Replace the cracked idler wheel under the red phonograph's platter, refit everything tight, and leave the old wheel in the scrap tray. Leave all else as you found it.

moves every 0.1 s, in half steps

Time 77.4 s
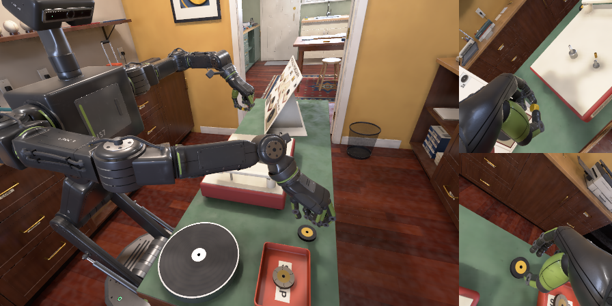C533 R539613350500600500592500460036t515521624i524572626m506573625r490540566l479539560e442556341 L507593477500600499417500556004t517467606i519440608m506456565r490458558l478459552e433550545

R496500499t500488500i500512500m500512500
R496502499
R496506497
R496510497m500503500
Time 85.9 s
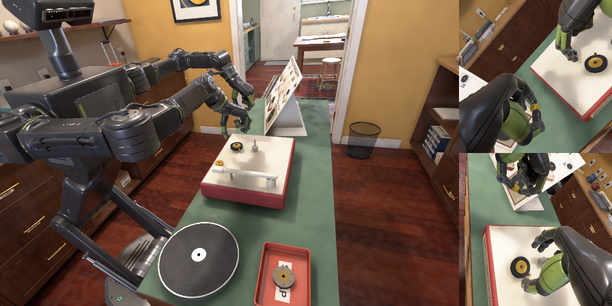C533 R496595437500600500585500552060t514509624i524584625m506584625r490540564l478540557e445547352 L507593477500600499417500556004t518467606i519440608m506456565r490458558l478459552e434550544

Rr500500502
hold
Rl500500501
R498496498
R497482495
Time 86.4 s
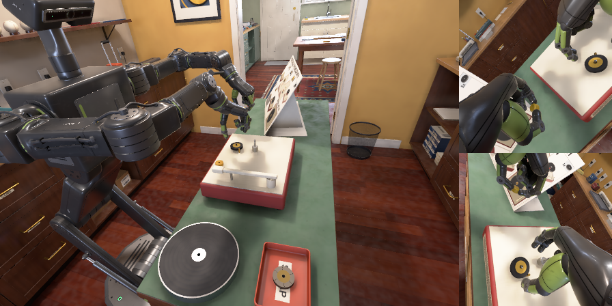C533 R496594437499600500585501552060t514509624i524584625m506584625r490540565l478540559e445547352 L507593477500600499417500556004t518467606i519440608m506456565r490458558l478459552e434550544

R494466489l501499501 L497496495
R486460465 L493498482502494498500
R475466438 L488500465502488498500
R465478414 L480498441500480500500
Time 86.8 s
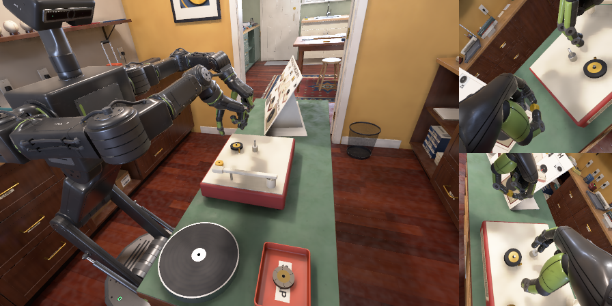C533 R493587427500600500585500552060t514510624i524584625m506584625r490540566l479539560e443543345 L505593472500600500414500550004t518467606i519440608m506456565r490458558l478459552e436549543

R458488399 L478498423500474500500
R457494390 L477500414500470500500
R459496391 L475502414500468500500e574484451
R460496397 L473508416500470500500e581484436
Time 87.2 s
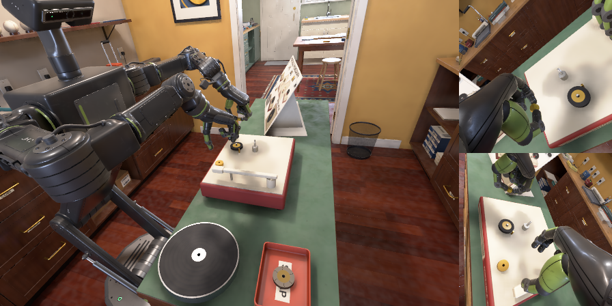C533 R484586403500600500586500552060t514510624i524584625m506584625r490540566l479539560e433543323 L501594453500600500404500529004t518467606i519440608m506456565r490458558l478459552e450547535

R462496409 L473518418500472500500e580488430
R470498431 L477540428500480500500
R480500454 L484554444500486500500
R492500480 L490548466
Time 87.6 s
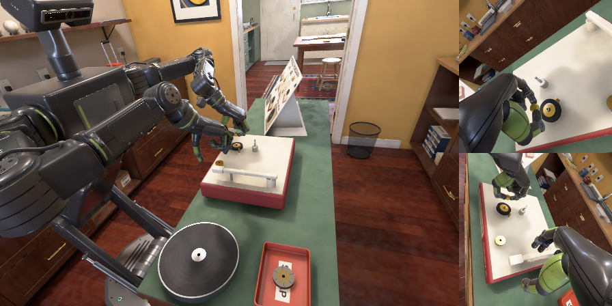C533 R479586390500600500585500552060t514510624i524584625m506584625r490540566l479539560e422544310 L497603438499600500401499516004t518467606i519440608m506456565r490458558l478459552e466547520

R497500495 L493534480
L497516493
hold
hold
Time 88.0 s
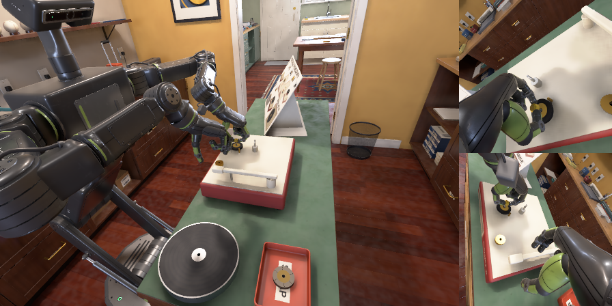C533 R479586390499600500585500552060t514510624i524584625m506584625r490540566l479539560e422544310 L497607437500600500401500516004t518467606i519440608m506456565r490458558l478459552e468549518

R496498499
hold
L498500500507500497500
L496500499513500496500
L496502497515500497500
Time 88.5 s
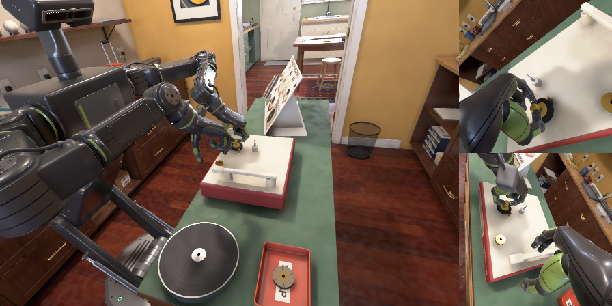C533 R479586390499600500585501552060t514510624i524584625m506584625r490540566l479539560e422544310 L497607437501600505401500516004t518467606i519440608m506456565r490458558l478459552e469549516

L499502496515500497500
L498504498511500498500
L498506500
L498506500
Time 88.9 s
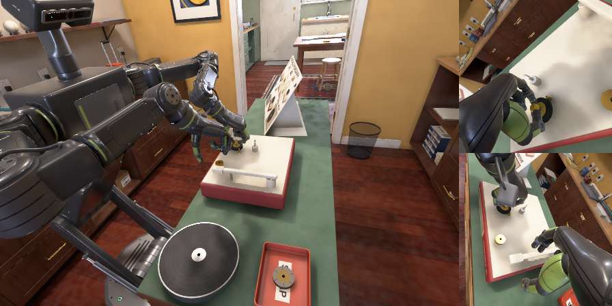C533 R479586390499600500585500552060t514510624i524584625m506584625r490540566l479539560e422544310 L497608437502599512401500516004t518467606i519440608m506456565r490458558l478459552e472549512

L498506500
L496504499
L496504499
L498506500
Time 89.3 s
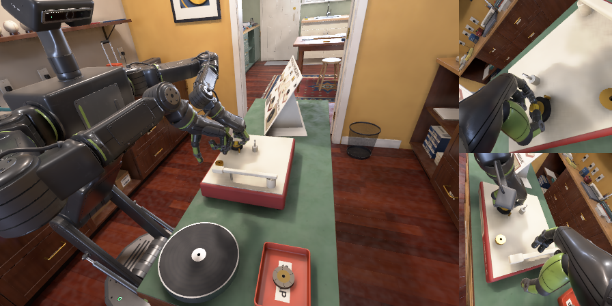C533 R479586390499600500585500552060t514510624i524584625m506584625r490540566l479539560e422544310 L497609437502599512401500516003t518467605i519440608m506456565r490458558l478459552e472550512

L498506500
hold
hold
L498498500500498500500t500498499
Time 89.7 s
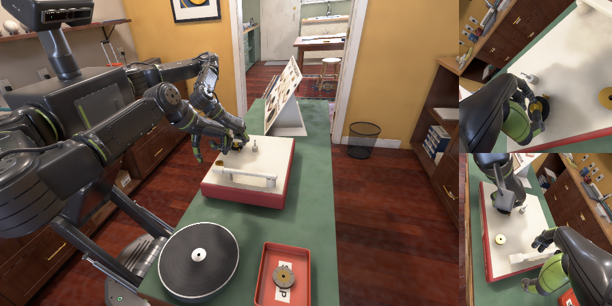C533 R479586390499600500585500552060t514510624i524584625m506584625r490540566l479539560e422544310 L497610437502599512401500516003t518467606i519440608m506456565r490458558l478459552e472550511

L500498502t500499500i500501500
Lt500501500i500499500
L498496500498500500500t500503500i500497500
L498490502486500501500t500505500i500495500
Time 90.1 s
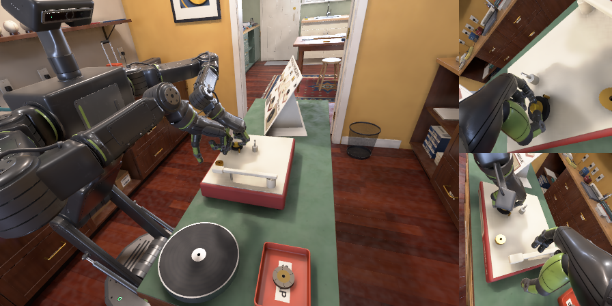C533 R479586390499600500585500552060t514510624i524584625m506584625r490540566l479539560e422544310 L497610437502599512401500515005t518468606i519439608m506456565r490458558l478459552e472550512

L495482503477502504500t499508501i499492499m500501504r500502503l500502502
L494478501483502503500t499505500i499495499m500500506r500503504l501502503
L496478499t499502500i499497500m500501507r500501506l501502503
L498484498m500500506l501500505e500490502
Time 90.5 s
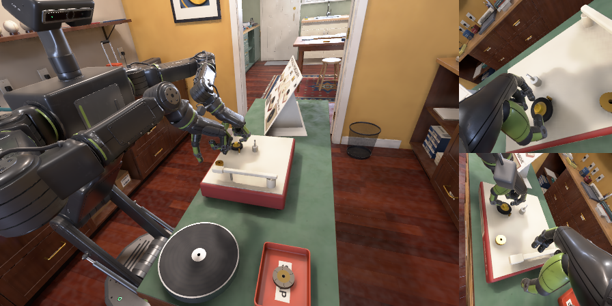C533 R479586390499600500585500552060t514510624i524584625m506584625r490540566l479539560e422544310 L496606437500600500401500516015t517475606i518432607m506456570r490460562l479461555e468550518

Lr500499503l500500503e500492498
Lr500500502l500500503
Lr500500502
hold
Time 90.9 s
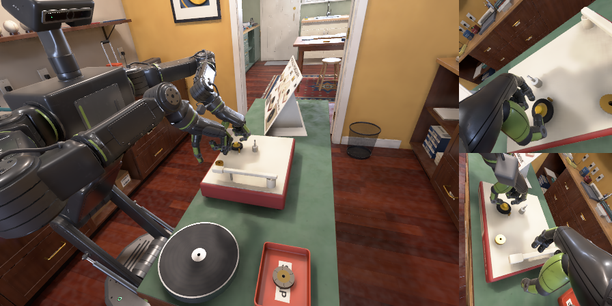C533 R479586390499600500585500552060t514510624i524584625m506584625r490540566l479539560e422544310 L496606437500600500401500516015t517474606i517432608m506457574r490460565l479461559e468549518

hold
Lt500495500i500505500
hold
Li500505500
